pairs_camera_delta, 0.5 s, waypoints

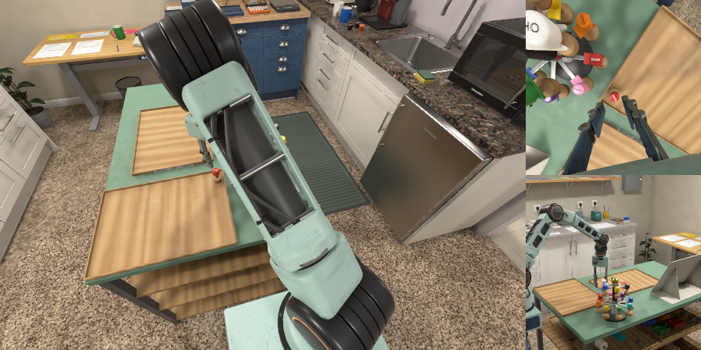R -170 -60 797, 0 64 77, -45 69 -57, 40. Base. Head -15 50. Camera 703, 0 -64 -77

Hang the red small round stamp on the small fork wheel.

position x=-2 y=+40 z=+41 | base forward=+0 left=+0 turn_left=+0.0 | head pan=+0.1 tilt=+0.0
